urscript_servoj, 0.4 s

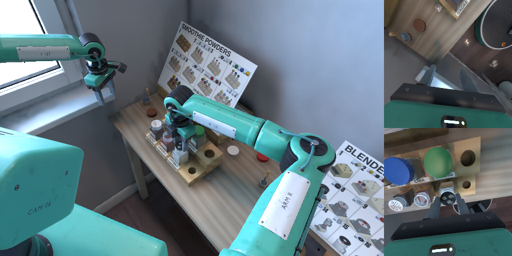R joints 87 19 -92 97 -93 87 -73, 555 -1 927, 0 0 -100, -49 -87 0, 39. L joints 116 49 -124 96 -74 75 130, 615 330 991, 0 0 -100, -100 -1 0, 62. Torso joints 618. Base. Camera 64 -219 1624, 62 22 -75, 36 -93 2
servoj([1.5209, 0.3252, -1.6117, 1.6861, -1.6280, 1.5208, -1.2701]) # right
rq_move(165) # right
servoj([2.0281, 0.8631, -2.1594, 1.6738, -1.2973, 1.3134, 2.2745]) # left
rq_move(112) # left
set_torso([0.618])
set_base([0.000, 0.000, 0.0000])

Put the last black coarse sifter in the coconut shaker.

servoj([1.5150, 0.3221, -1.6158, 1.6852, -1.6342, 1.5155, -1.2671]) # right
rq_move(170) # right
set_base([0.000, 0.000, -0.0001])
